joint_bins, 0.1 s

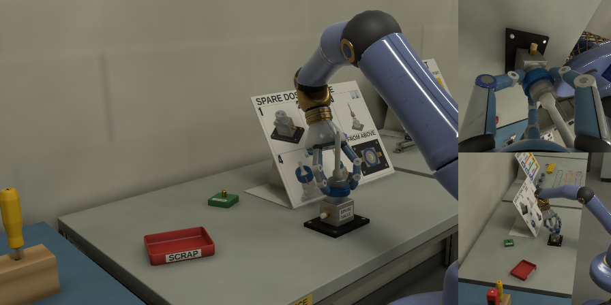R joints 19 38 -31 81 14 92 166, 388 -264 87, -34 27 -90, -72 55 43, 48, tips 0 -26 145, 29 18 146, -33 14 146. Torso joints 455. Camera 57 733 443, 50 -83 -25, -86 -51 -4

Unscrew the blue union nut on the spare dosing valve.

126 127 130 129 122 126 118 60 128 128 128 129 127 128 128 128 128 128
